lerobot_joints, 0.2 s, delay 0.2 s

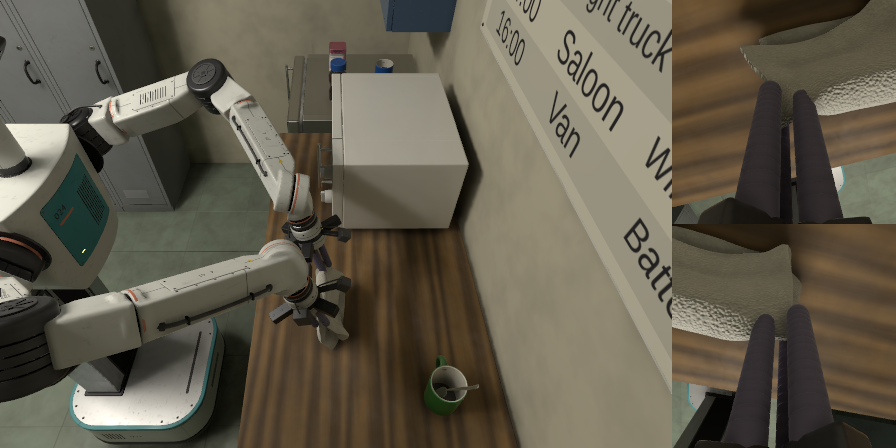R joints 131 36 41 95 97 63 147, 697 -214 984, 26 8 -96, 83 -53 19, 13. L joints 109 11 71 78 -57 -81 85, 702 -66 984, 26 -10 -96, -6 -99 8, 12. Torso joints 704. Camera 725 -676 1842, 1 66 -75, 100 -1 0
{"right_j1.pos": 130.7, "right_j2.pos": 36.0, "right_j3.pos": 41.1, "right_j4.pos": 95.2, "right_j5.pos": 97.3, "right_j6.pos": 63.1, "right_j7.pos": 146.8, "right_grip.pos": 11, "left_j1.pos": 109.4, "left_j2.pos": 11.3, "left_j3.pos": 71.2, "left_j4.pos": 77.8, "left_j5.pos": -56.5, "left_j6.pos": -80.6, "left_j7.pos": 84.6, "left_grip.pos": 10, "t1.pos": 704.3}

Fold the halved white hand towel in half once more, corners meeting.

{"right_j1.pos": 133.6, "right_j2.pos": 40.0, "right_j3.pos": 36.1, "right_j4.pos": 109.7, "right_j5.pos": 90.4, "right_j6.pos": 56.1, "right_j7.pos": 159.8, "right_grip.pos": 6, "left_j1.pos": 110.0, "left_j2.pos": 15.1, "left_j3.pos": 67.6, "left_j4.pos": 93.3, "left_j5.pos": -63.9, "left_j6.pos": -74.5, "left_j7.pos": 94.6, "left_grip.pos": 6, "t1.pos": 703.5}
